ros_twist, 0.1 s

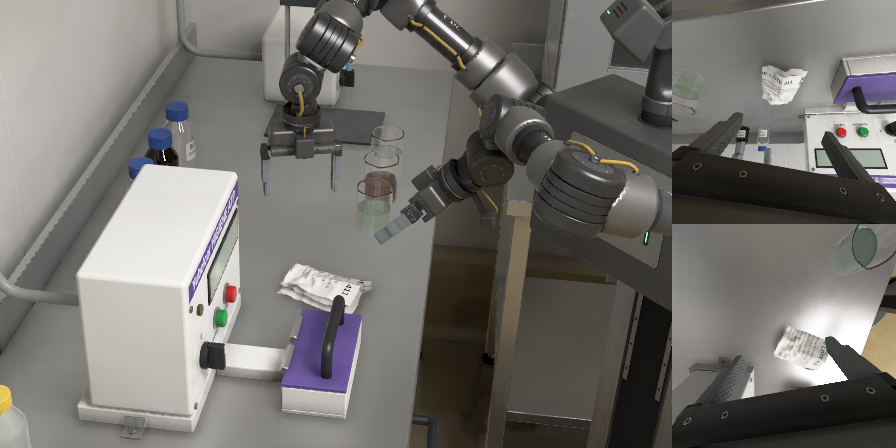R 470 -421 170, 0 0 -100, -89 46 0, 110. L 414 -221 171, 42 -56 -72, 87 47 14, 110. Camera 1494 998 1135, -53 -68 -51, -80 60 3

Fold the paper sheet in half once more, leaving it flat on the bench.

finished: true
